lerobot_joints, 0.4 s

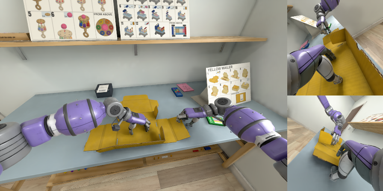R joints 67 50 -33 67 119 -80 -88, 522 -261 26, 6 42 -91, 14 90 42, 24, tips 16 20 107, 16 74 107, 6 44 75, -10 40 66. L joints 100 31 -85 93 84 -50 -22, 506 -15 17, 1 0 -100, -19 98 0, 68, tips 14 -6 125, 21 -88 125, 4 -91 125, -12 -89 122. Torso joints 363. Base. Head -6 35. Camera 191 -8 479, 81 -8 -58, -10 -100 0
{"right_j1.pos": 67.3, "right_j2.pos": 49.9, "right_j3.pos": -32.8, "right_j4.pos": 67.2, "right_j5.pos": 119.1, "right_j6.pos": -79.6, "right_j7.pos": -87.7, "right_grip.pos": 25, "right_thumb_x.pos": 16.5, "right_thumb_y.pos": 19.6, "right_thumb_z.pos": 106.9, "right_index_x.pos": 16.4, "right_index_y.pos": 74.1, "right_index_z.pos": 107.2, "right_middle_x.pos": 6.0, "right_middle_y.pos": 43.6, "right_middle_z.pos": 74.8, "right_ring_x.pos": -9.8, "right_ring_y.pos": 40.1, "right_ring_z.pos": 66.4, "left_j1.pos": 99.8, "left_j2.pos": 31.3, "left_j3.pos": -84.9, "left_j4.pos": 93.4, "left_j5.pos": 84.0, "left_j6.pos": -49.8, "left_j7.pos": -22.1, "left_grip.pos": 71, "left_thumb_x.pos": 14.3, "left_thumb_y.pos": -6.4, "left_thumb_z.pos": 124.7, "left_index_x.pos": 21.1, "left_index_y.pos": -88.2, "left_index_z.pos": 124.9, "left_middle_x.pos": 4.2, "left_middle_y.pos": -91.4, "left_middle_z.pos": 125.2, "left_ring_x.pos": -12.2, "left_ring_y.pos": -88.8, "left_ring_z.pos": 121.6, "t1.pos": 363.4, "forward.pos": 0.0, "left.pos": 0.0, "turn_left.pos": 0.0, "pan.pos": -5.6, "tilt.pos": 35.5}

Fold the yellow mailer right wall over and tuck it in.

{"right_j1.pos": 70.3, "right_j2.pos": 50.8, "right_j3.pos": -39.8, "right_j4.pos": 74.0, "right_j5.pos": 107.9, "right_j6.pos": -74.3, "right_j7.pos": -79.2, "right_grip.pos": 25, "right_thumb_x.pos": 16.2, "right_thumb_y.pos": 19.3, "right_thumb_z.pos": 106.9, "right_index_x.pos": 16.3, "right_index_y.pos": 74.2, "right_index_z.pos": 107.2, "right_middle_x.pos": 6.2, "right_middle_y.pos": 43.6, "right_middle_z.pos": 75.2, "right_ring_x.pos": -9.8, "right_ring_y.pos": 40.1, "right_ring_z.pos": 66.7, "left_j1.pos": 99.2, "left_j2.pos": 30.4, "left_j3.pos": -85.7, "left_j4.pos": 92.0, "left_j5.pos": 83.8, "left_j6.pos": -50.0, "left_j7.pos": -22.4, "left_grip.pos": 78, "left_thumb_x.pos": 18.3, "left_thumb_y.pos": -6.2, "left_thumb_z.pos": 124.5, "left_index_x.pos": 21.1, "left_index_y.pos": -88.3, "left_index_z.pos": 124.8, "left_middle_x.pos": 3.1, "left_middle_y.pos": -103.6, "left_middle_z.pos": 126.1, "left_ring_x.pos": -12.2, "left_ring_y.pos": -89.0, "left_ring_z.pos": 121.6, "t1.pos": 362.1, "forward.pos": 0.1, "left.pos": -0.1, "turn_left.pos": 0.0, "pan.pos": -5.7, "tilt.pos": 35.5}
